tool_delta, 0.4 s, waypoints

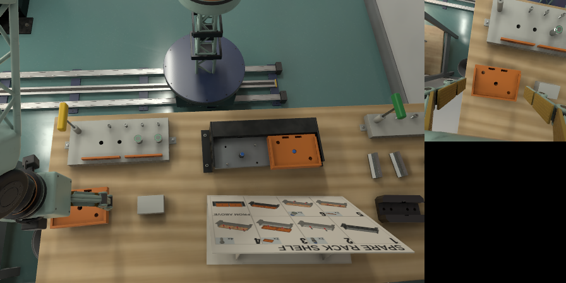R -319 790 77, 1 100 0, 99 -1 11, 164. Base. Camera 871, 6 94 32, 100 -6 0

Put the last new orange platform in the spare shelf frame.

R501501503501500500500 B500500500
